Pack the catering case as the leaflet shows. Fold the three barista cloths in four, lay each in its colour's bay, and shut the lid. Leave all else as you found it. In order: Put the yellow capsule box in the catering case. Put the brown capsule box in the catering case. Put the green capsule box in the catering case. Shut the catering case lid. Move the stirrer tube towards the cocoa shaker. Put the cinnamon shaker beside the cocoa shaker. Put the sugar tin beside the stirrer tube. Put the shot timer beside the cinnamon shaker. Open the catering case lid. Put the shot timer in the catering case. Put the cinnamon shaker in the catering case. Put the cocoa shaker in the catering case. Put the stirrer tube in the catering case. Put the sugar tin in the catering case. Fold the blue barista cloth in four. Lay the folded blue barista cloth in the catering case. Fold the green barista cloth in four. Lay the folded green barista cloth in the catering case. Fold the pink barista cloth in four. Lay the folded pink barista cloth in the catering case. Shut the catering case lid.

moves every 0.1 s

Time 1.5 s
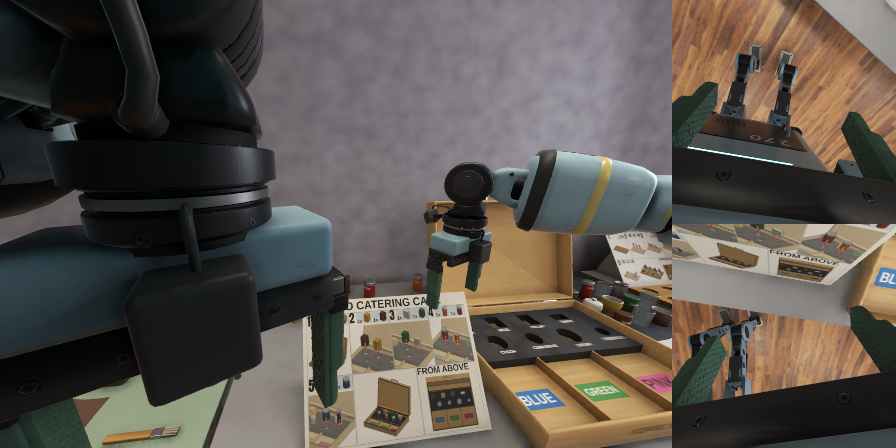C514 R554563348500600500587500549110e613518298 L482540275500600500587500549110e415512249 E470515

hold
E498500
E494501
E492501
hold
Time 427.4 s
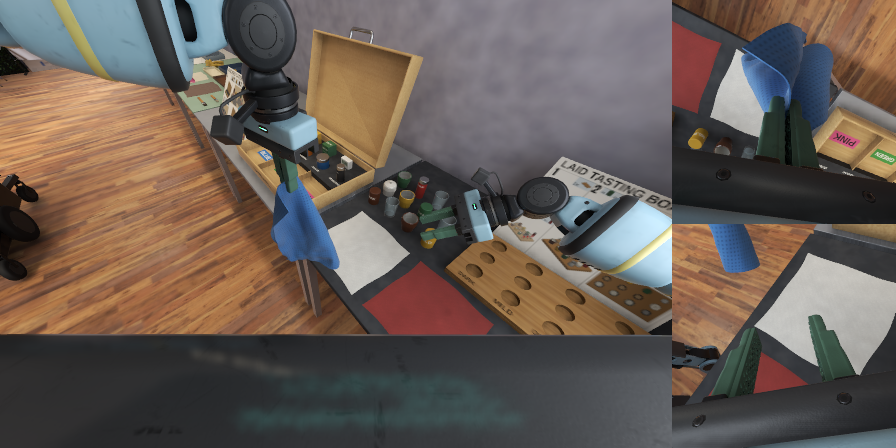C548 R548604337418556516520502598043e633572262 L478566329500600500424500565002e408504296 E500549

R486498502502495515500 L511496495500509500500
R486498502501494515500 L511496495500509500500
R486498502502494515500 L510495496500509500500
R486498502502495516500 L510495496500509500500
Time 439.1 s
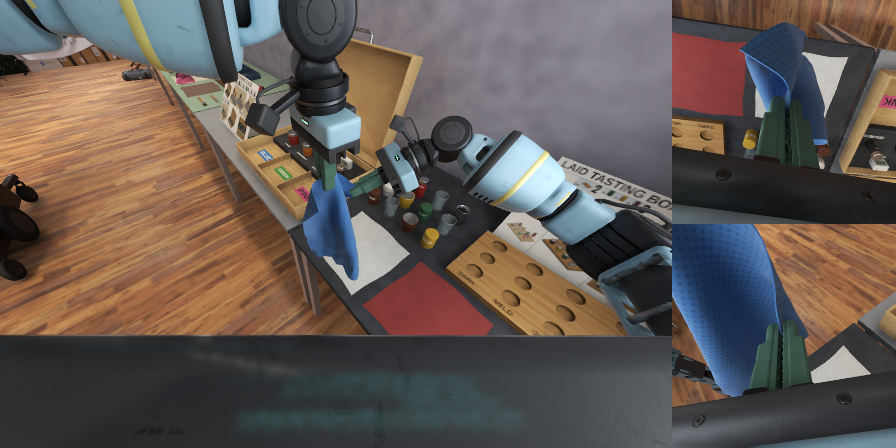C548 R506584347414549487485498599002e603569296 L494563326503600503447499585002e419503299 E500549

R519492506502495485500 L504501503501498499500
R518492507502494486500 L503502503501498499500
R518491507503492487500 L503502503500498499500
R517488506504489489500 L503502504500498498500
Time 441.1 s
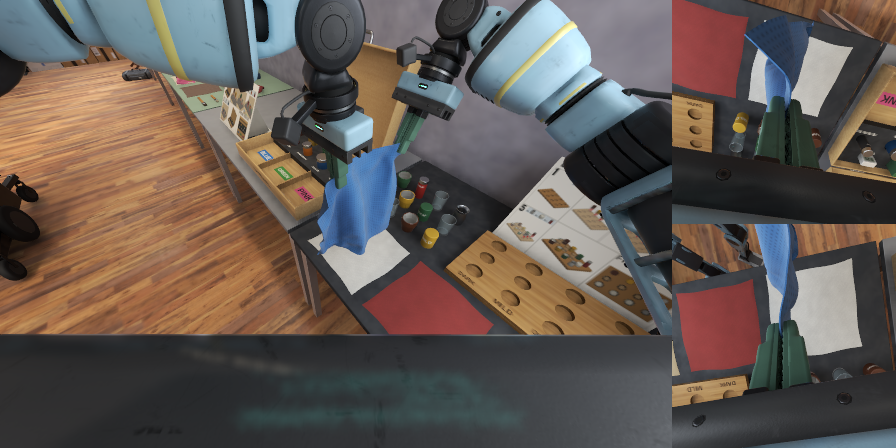C548 R530565356466590473437500578002e586538308 L499566331508599506437500578002e423504301 E500549

R501507502499500500500e499509504 L500507501499500500500e497520512
R501518504498500500500e499529511 L500517502498500500500e492548528
R500528504497500500500e502547516 L500526503497500500500e492567536
R500529502e504552516 L500528503e495569533
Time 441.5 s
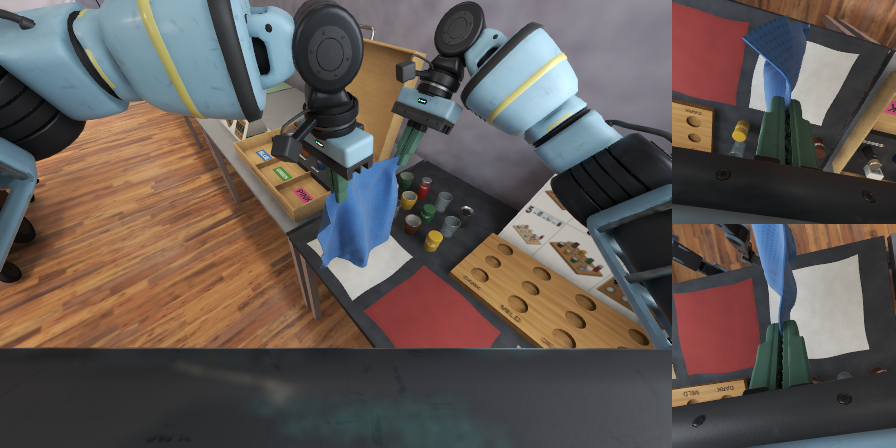C548 R530569352466589471438502578002e586547306 L499569326508600503438503578002e420519305 E500549

R501522500e505543512 L500523500e499559525
R501517498e505532510 L500518498e501547519
R500515498e506526509 L500517498e503542516
R499517499e506524508 L500518499e504541514
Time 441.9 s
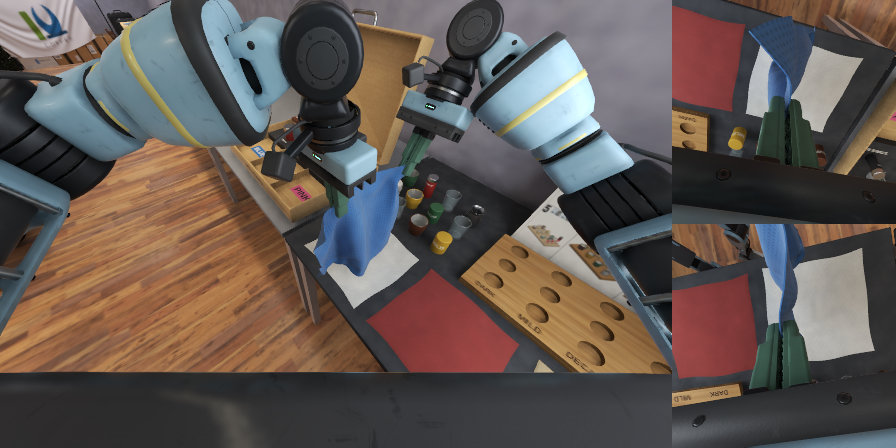C548 R531568342466590471438502578002e589552301 L499568316508600504438502578002e420531304 E500549

R500516500e506523507 L500517500501500500500e505539512
R500515499501499500500e506522506 L500517499e507540511
R500513498e505521506 L500515498501500501500e509539510
R500508498501500500500e503517505 L500509499501500501500e510533509
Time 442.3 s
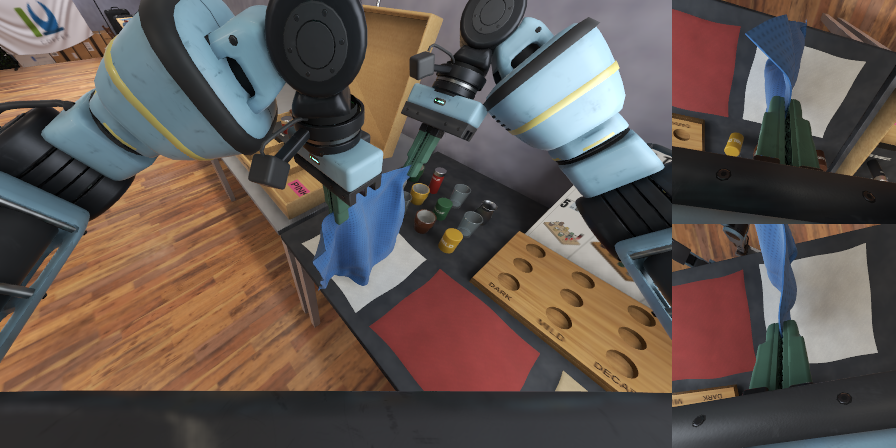C548 R530563335467590472437501578002e591550297 L499564309508600505438501578002e423537302 E500549

R500501499501500500500 L500502500501500500500e508521505
Le504508501
L500500499
hold
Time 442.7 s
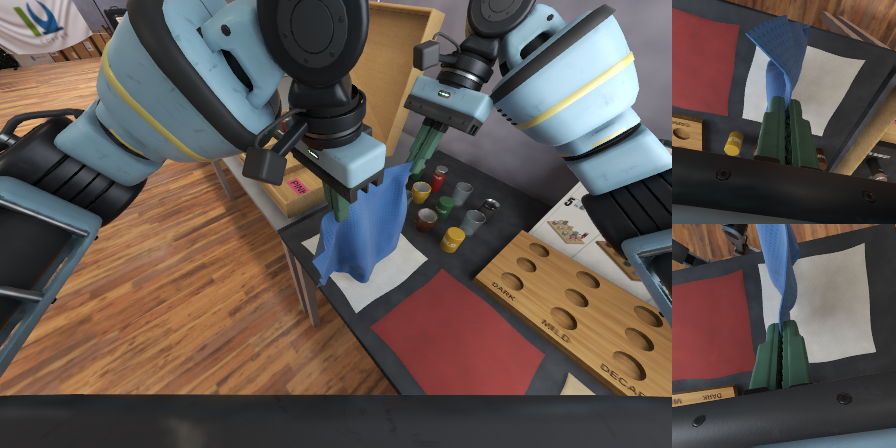C548 R530560333467590473437500578002e592549296 L499561307508600506438500578002e425540302 E500549

hold
hold
hold
R500500500
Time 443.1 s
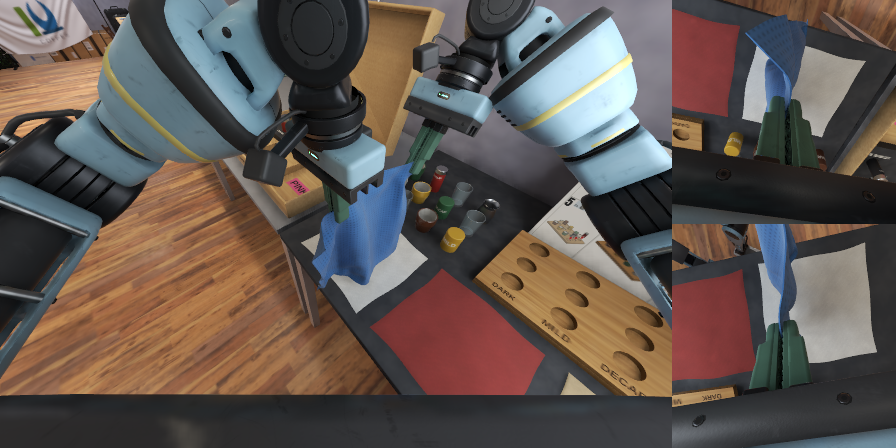C548 R530561333466590473437500578002e591549296 L499562307508600506438500578002e425540302 E500549

hold
hold
hold
hold
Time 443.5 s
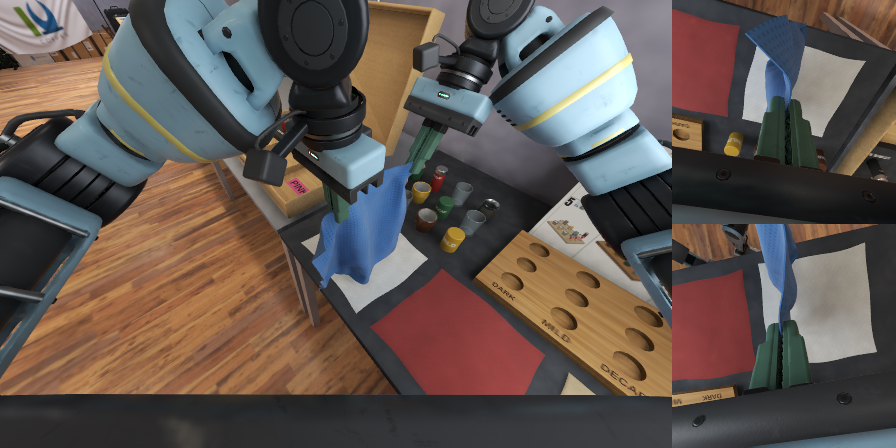C548 R531560333466590473437500578002e591549296 L499562307508600506438500578002e425540302 E500549

hold
L500500500500500500496
L498500498e496496500
L496501497e493493499
